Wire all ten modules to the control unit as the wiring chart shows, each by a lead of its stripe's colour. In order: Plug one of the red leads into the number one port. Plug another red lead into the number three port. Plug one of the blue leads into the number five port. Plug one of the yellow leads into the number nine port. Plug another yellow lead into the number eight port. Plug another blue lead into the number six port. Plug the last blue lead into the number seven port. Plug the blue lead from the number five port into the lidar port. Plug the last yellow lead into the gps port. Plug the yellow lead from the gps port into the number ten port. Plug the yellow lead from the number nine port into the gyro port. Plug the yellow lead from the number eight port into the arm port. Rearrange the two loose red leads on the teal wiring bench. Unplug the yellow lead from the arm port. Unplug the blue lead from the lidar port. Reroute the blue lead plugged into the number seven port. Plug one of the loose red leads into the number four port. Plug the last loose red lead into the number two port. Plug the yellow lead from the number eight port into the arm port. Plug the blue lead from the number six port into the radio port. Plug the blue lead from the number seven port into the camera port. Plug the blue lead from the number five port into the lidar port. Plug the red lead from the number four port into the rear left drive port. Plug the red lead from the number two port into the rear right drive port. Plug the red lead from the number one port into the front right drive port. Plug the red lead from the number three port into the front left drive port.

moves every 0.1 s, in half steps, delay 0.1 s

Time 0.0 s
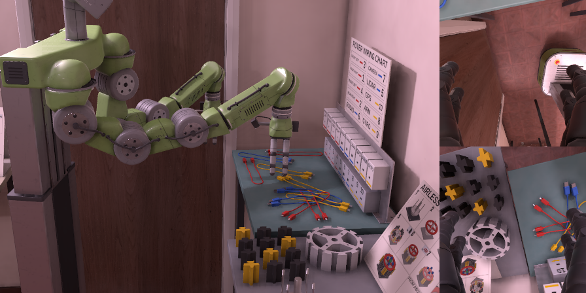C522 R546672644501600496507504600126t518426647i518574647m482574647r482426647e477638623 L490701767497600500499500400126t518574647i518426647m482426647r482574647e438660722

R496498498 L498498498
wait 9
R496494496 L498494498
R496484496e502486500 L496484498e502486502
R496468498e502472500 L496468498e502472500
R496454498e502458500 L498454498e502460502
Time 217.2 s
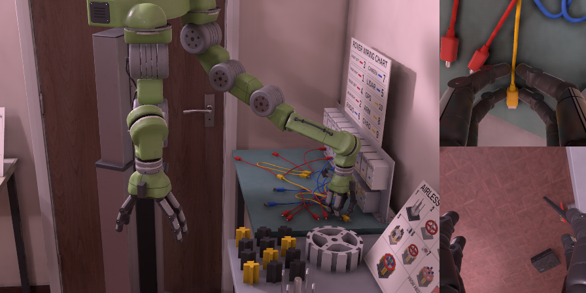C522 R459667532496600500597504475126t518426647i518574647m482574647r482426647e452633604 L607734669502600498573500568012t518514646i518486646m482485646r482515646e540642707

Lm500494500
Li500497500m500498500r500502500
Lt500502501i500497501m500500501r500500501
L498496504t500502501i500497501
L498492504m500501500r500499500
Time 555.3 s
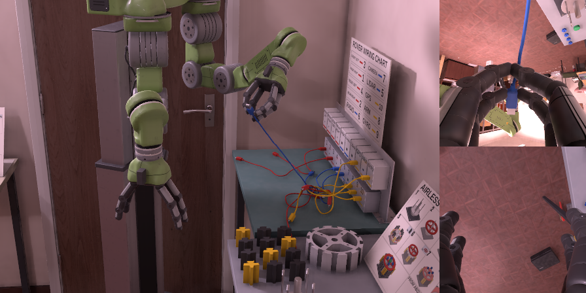C522 R459659532496600500597504475126t518426647i518574647m482574647r482426647e452623605 L528627619457566438586508449000t518502647i518493648m482487647r482512647e510625713

Re500496498 L543474549490488506500e514512524
L543470549490488506500
L541472551492486506500
L541470551490486504500
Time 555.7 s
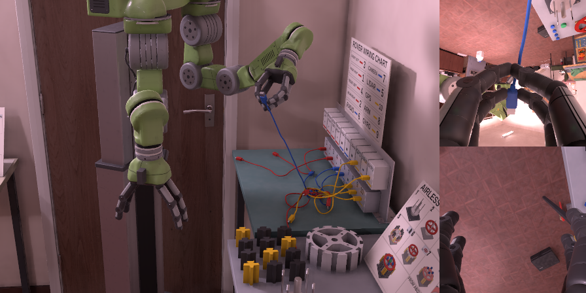C522 R460658532496600500597504475126t518426647i518574647m482574647r482426647e452623605 L538621628461559430590509457000t518502647i518493648m482487647r482512647e512626719

L541472549490486504500
L543474549490488504500
L545478551492488504500
L545480553492486504500
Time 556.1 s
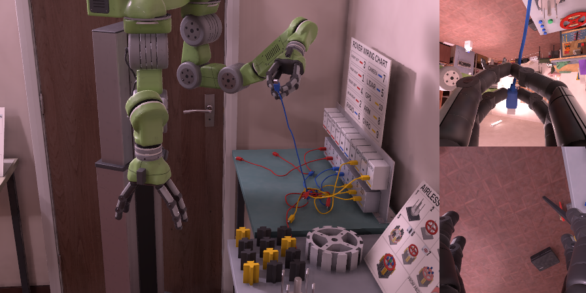C522 R459658532496600500597504475126t518426647i518574647m482574647r482426647e452623605 L548615638466553422593509466000t518502647i518493648m482487647r482512647e514626725

L545482551492486502500
L545484551492486502500
L545484553494486502500
L545486553494486502500
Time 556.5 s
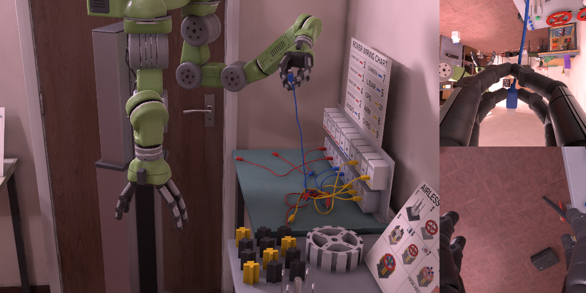C522 R459659532496600500597504475126t518426647i518574647m482574647r482426647e452623605 L558611649474548416596509475000t518502647i518493648m482487647r482512647e515626730

L545486551492488502500
L545486551492488502500
L545486553492486502500
L545486553492486500500
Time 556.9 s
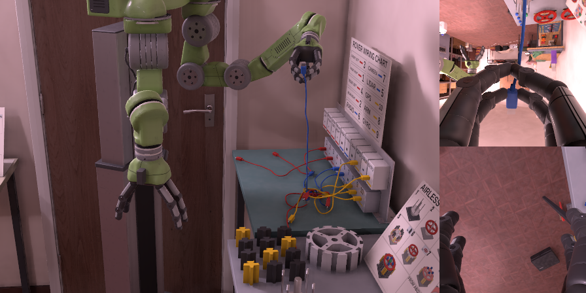C522 R459659532496600500597504475126t518426647i518574647m482574647r482426647e452623605 L569608660481543412598510484000t518502647i518493648m482487647r482512647e518626735

L545486553492486500500
L543484549494488500500
L537486543494488500500
L531490537494490500500
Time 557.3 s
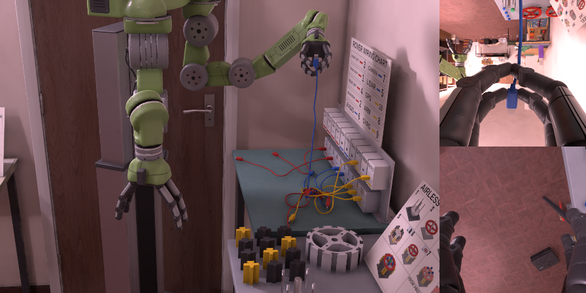C522 R459658532496600500597504475126t518426647i518574647m482574647r482426647e452623605 L580604670489538408599510493000t518502647i518493648m482487647r482512647e521625739

L525492530496492500500
L516494522498494500500
L508496514498496500500
hold
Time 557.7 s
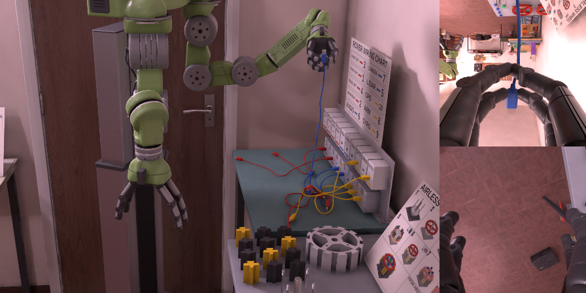C522 R459658532496600500597504475126t518426647i518574647m482574647r482426647e452623605 L585603675494536407599510498000t518502647i518493648m482487647r482512647e522625741

hold
hold
hold
hold
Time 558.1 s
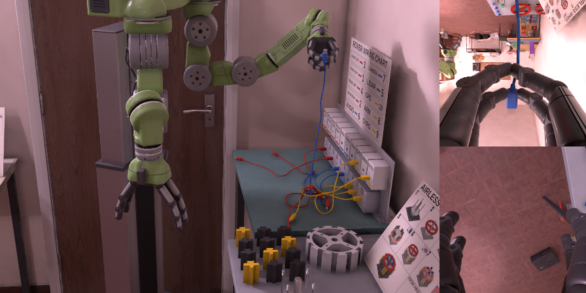C522 R459658532496600500597504475126t518426647i518574647m482574647r482426647e452623605 L585603676495535407599510498000t518502647i518493648m482487647r482512647e522625741

hold
hold
hold
hold
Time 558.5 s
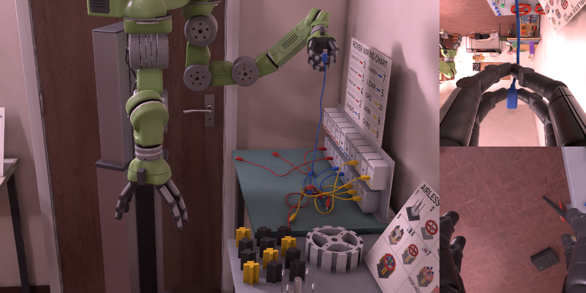C522 R459658532496600500597504475126t518426647i518574647m482574647r482426647e452623605 L585603676495535407599510498000t518502647i518493648m482487647r482512647e522625741

hold
hold
hold
hold
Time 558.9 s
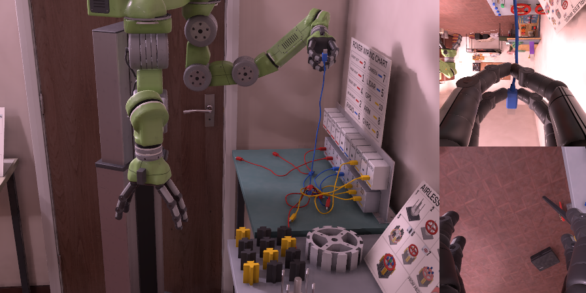C522 R459658532496600500597504475126t518426647i518574647m482574647r482426647e452623605 L585603676495535407599510498000t518502647i518493648m482487647r482512647e522625741

hold
hold
L498498504
hold
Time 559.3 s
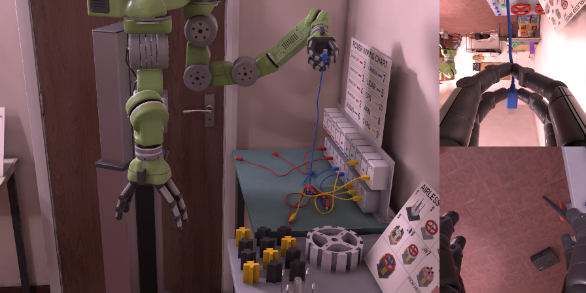C522 R459658532496600500597504475126t518426647i518574647m482574647r482426647e452623605 L585603676495535407599510498000t518502647i518493648m482487647r482512647e522625741

hold
hold
hold
L498498508
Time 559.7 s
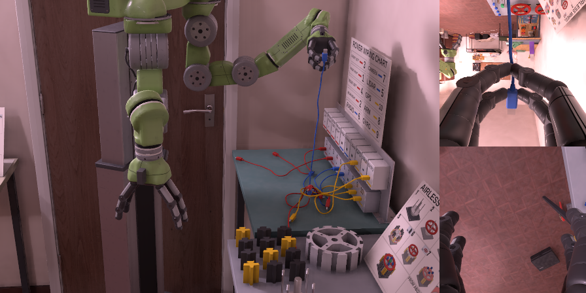C522 R459658532496600500597504475126t518426647i518574647m482574647r482426647e452623605 L585603676495535407599510498000t518502647i518493648m482487647r482512647e522625741

L496496514498498500500e502506504
L496492526496496500500
L495490536494496500500
L493486548494494500500
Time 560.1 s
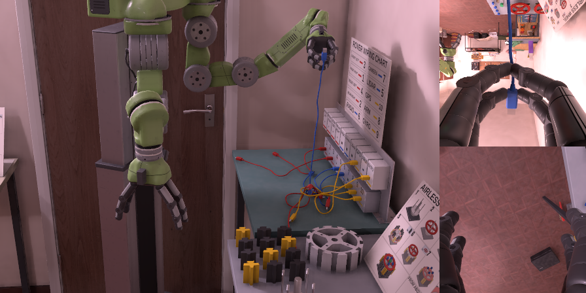C522 R460659532496600500597504475126t518426647i518574647m482574647r482426647e452623605 L585602679496534406599510500000t518502647i518493648m482487647r482512647e521626743

L491484558492492500500
L491480562492492500500
L491482564492492500500
L491482562492492500500
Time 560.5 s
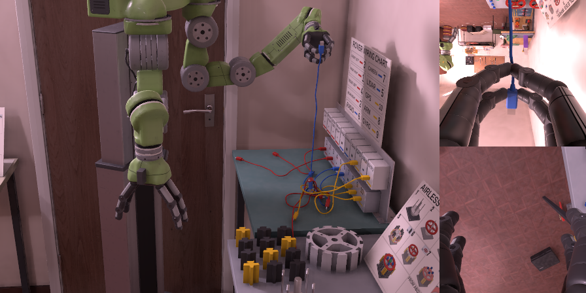C522 R459658532496600500597504475126t518426647i518574647m482574647r482426647e452623605 L584599689501529404599510505000t518502647i518493648m482487647r482512647e518626746

L491482562490494500500
L491482560490494500500
L493482558492492500500
L493484550494494498500
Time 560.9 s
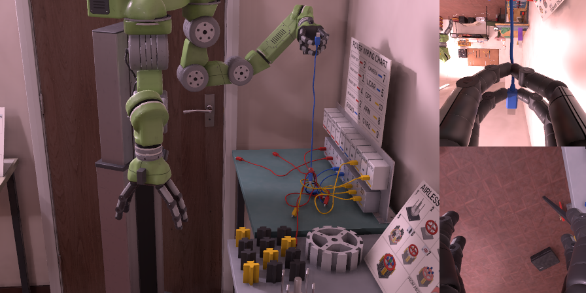C522 R459658532496600500597504475126t518426647i518574647m482574647r482426647e452623605 L583594704508522403599511510000t518502647i518493648m482487647r482512647e515627752

L493488542494496498500
L495492528496496500500
L496494518
L498496508498500500500
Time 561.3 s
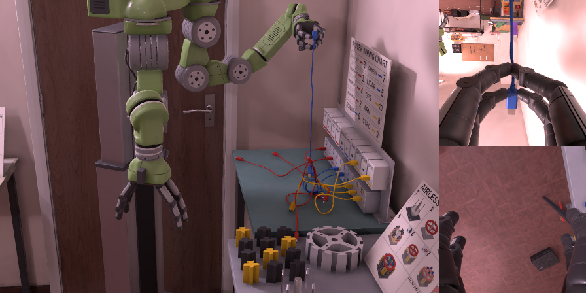C522 R459658532496600500597504475126t518426647i518574647m482574647r482426647e452623605 L582591712512519403598511514000t518502647i518493648m482487647r482512647e514626755

hold
L498500502
hold
hold
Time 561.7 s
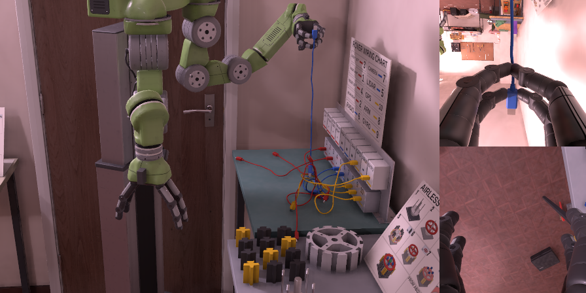C522 R460658532496600500597504475126t518426647i518574647m482574647r482426647e452623605 L582591712511518402598511514000t518502647i518493648m482487647r482512647e514626755

hold
L498502508500498500500
L500506512502494500500e500508504
L500512522502490500500
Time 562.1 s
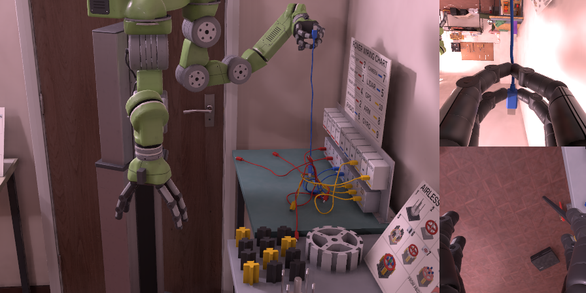C522 R459658532496600500597504475126t518426647i518574647m482574647r482426647e452623605 L583592713513519403598511515000t518502647i518493648m482487647r482512647e514627755

L503516530502486500500
L503522540504482500500
L503530548506478502500
L505534552506474502500
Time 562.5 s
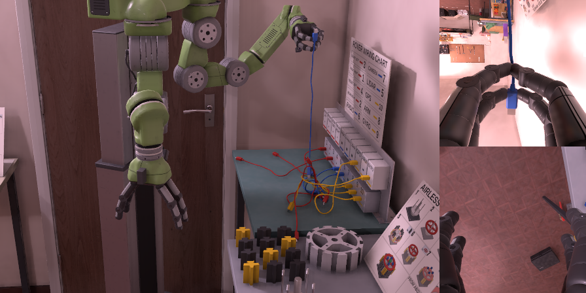C522 R460658532496600500597504475126t518426647i518574647m482574647r482426647e452623604 L584596720524521405596510526000t518502647i518493648m482487647r482512647e509631756

L505534552506474502500
L505534552506474502500
L507534552506474502500
L507534552504474502500
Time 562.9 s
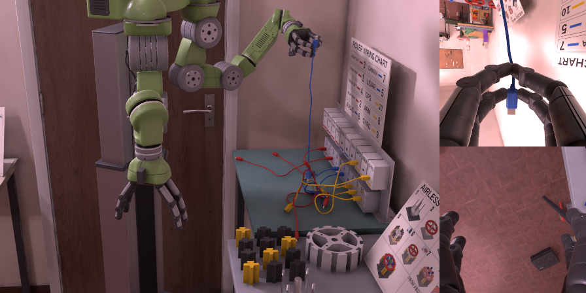C522 R459658532496600500597504475126t518426647i518574647m482574647r482426647e452623604 L587604732541525412589510545000t518502647i518493648m482487647r482512647e504635756

L507534552504474504500
L505534552506474504500
L505532548504476504500
L503528542504480502500
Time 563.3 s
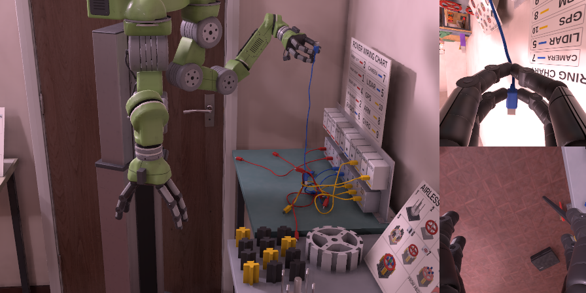C522 R460658532496600500597504475126t518426647i518574647m482574647r482426647e452623604 L589611742554529421580511559000t518502647i518493648m482487647r482512647e500638756

L503522534504482502500
L502516524502488502500
L500508514500492502500
L500504508
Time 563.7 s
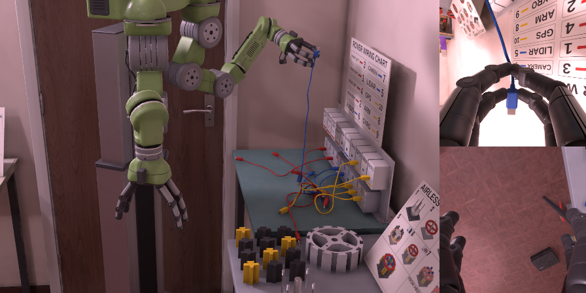C522 R459658532496600500597504475126t518426647i518574647m482574647r482426647e452623604 L590616751564532430571511569000t518502647i518493648m482487647r482512647e497641755

hold
hold
hold
hold
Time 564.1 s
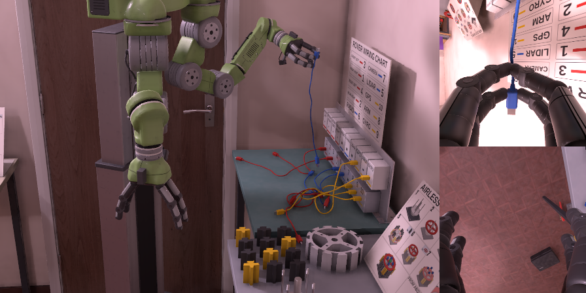C522 R460658532496600500597504475126t518426647i518574647m482574647r482426647e452623604 L591617751564532430570511570000t518502647i518493648m482487647r482512647e497641755

hold
hold
hold
hold
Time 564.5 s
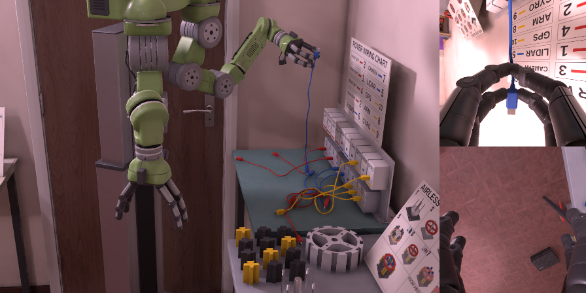C522 R460658532496600500597504475126t518426647i518574647m482574647r482426647e452623604 L591617751564532430570511570000t518502647i518493648m482487647r482512647e497641755

hold
hold
hold
hold
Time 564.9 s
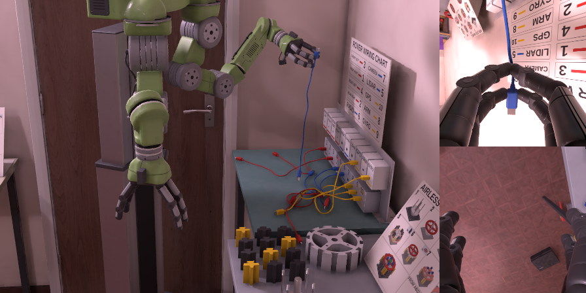C522 R460658532496600500597504475126t518426647i518574647m482574647r482426647e452623604 L591617751564532430570511570000t518502647i518493648m482487647r482512647e497641755

hold
hold
hold
hold
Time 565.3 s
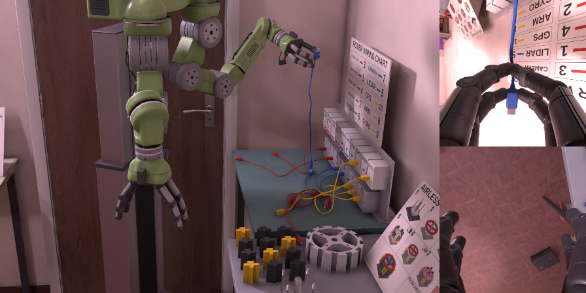C522 R460658532496600500597504475126t518426647i518574647m482574647r482426647e452623604 L591617751564532430570511570000t518502647i518493648m482487647r482512647e497641755

hold
hold
hold
hold
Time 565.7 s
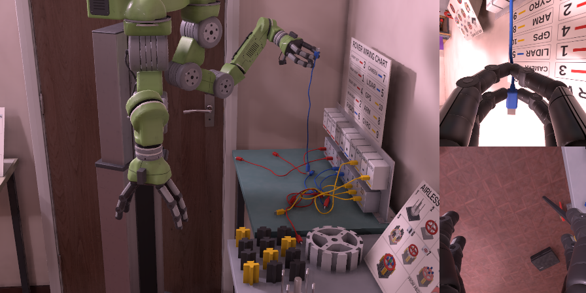C522 R460658532496600500597504475126t518426647i518574647m482574647r482426647e452623604 L591617751564532430570511570000t518502647i518493648m482487647r482512647e497641755

hold
hold
hold
hold
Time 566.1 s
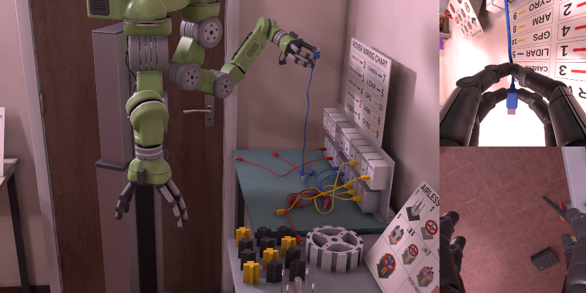C522 R460658532496600500597504475126t518426647i518574647m482574647r482426647e452623604 L591617751564532430570511570000t518502647i518493648m482487647r482512647e497641755

hold
hold
hold
hold
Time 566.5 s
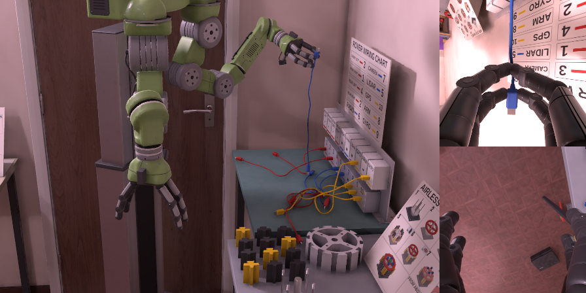C522 R460658532496600500597504475126t518426647i518574647m482574647r482426647e452623604 L591617751564532430570511570000t518502647i518493648m482487647r482512647e497641755

hold
hold
hold
hold
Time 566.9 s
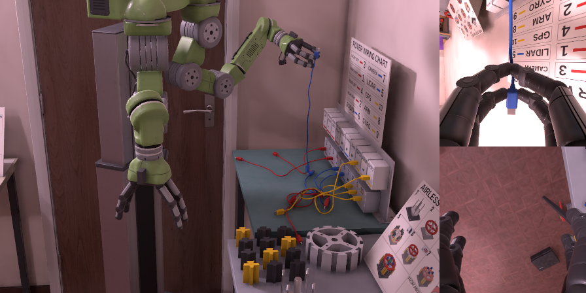C522 R460658532496600500597504475126t518426647i518574647m482574647r482426647e452623604 L591617751564532430570511570000t518502647i518493648m482487647r482512647e497641755

hold
hold
hold
hold
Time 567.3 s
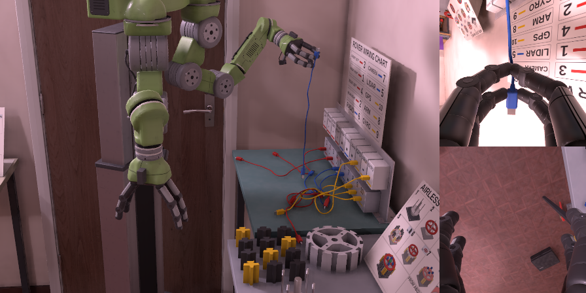C522 R460658532496600500597504475126t518426647i518574647m482574647r482426647e452623604 L591617751564532430570511570000t518502647i518493648m482487647r482512647e497641755

hold
hold
hold
hold
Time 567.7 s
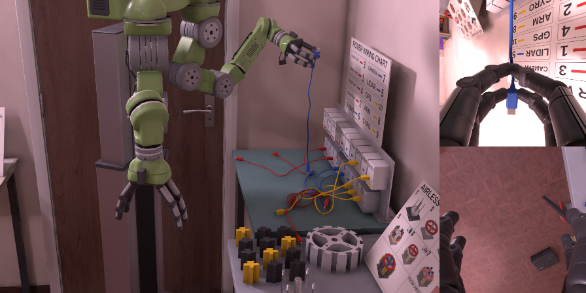C522 R460658532496600500597504475126t518426647i518574647m482574647r482426647e452623604 L591617751564532430570511570000t518502647i518493648m482487647r482512647e497641755

hold
hold
hold
hold
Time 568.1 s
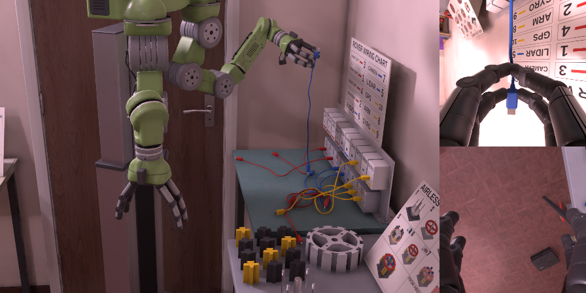C522 R460658532496600500597504475126t518426647i518574647m482574647r482426647e452623604 L591617751564532430570511570000t518502647i518493648m482487647r482512647e497641755

hold
hold
hold
hold
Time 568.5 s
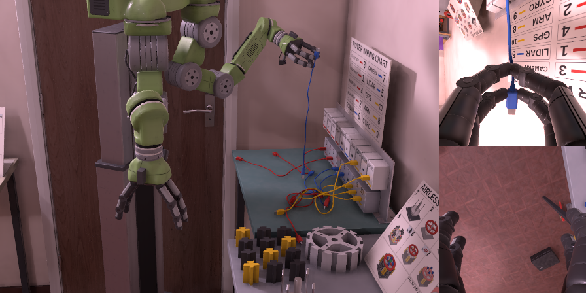C522 R460658532496600500597504475126t518426647i518574647m482574647r482426647e452623604 L591617751564532430570511570000t518502647i518493648m482487647r482512647e497641755

hold
hold
hold
hold
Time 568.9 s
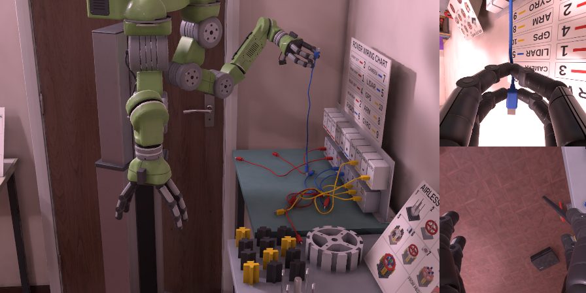C522 R460658532496600500597504475126t518426647i518574647m482574647r482426647e452623604 L591617751564532430570511570000t518502647i518493648m482487647r482512647e497641755

hold
hold
hold
hold
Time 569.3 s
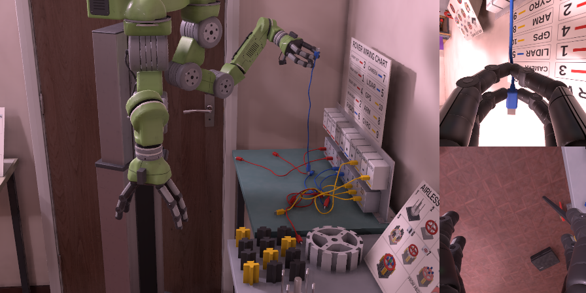C522 R460658532496600500597504475126t518426647i518574647m482574647r482426647e452623604 L591617751564532430570511570000t518502647i518493648m482487647r482512647e497641755

hold
hold
hold
hold
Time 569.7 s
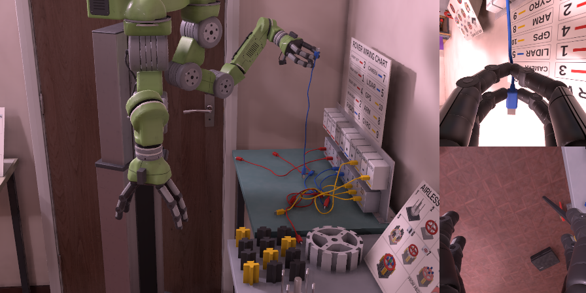C522 R460658532496600500597504475126t518426647i518574647m482574647r482426647e452623604 L591617751564532430570511570000t518502647i518493648m482487647r482512647e497641755

hold
hold
hold
hold
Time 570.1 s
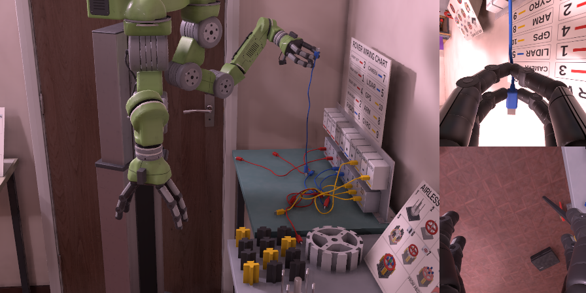C522 R460658532496600500597504475126t518426647i518574647m482574647r482426647e452623604 L591617751564532430570511570000t518502647i518493648m482487647r482512647e497641755

hold
hold
hold
hold
